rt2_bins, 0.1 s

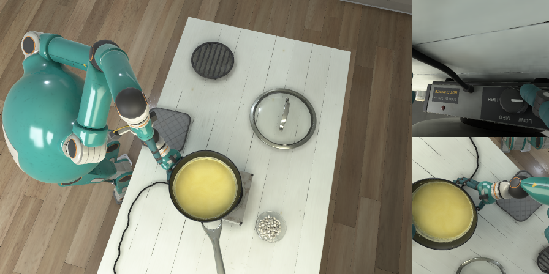R 247 -363 436, 0 0 -100, 0 100 0, 126, tips 0 -75 146, 12 74 147, -12 74 147. L 321 -429 28, 24 -79 -56, 95 32 -4, 106, tips 0 49 147, 12 -74 147, -12 -74 147. Camera 222 -761 1386, 17 31 -93, 87 -50 -1

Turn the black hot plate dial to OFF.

0 128 128 128 128 128 128 0 128 128 128 128 128 128 128 128 128 130 131 128 128 128 128 52 128 128 128 128 128 128 128 128 128
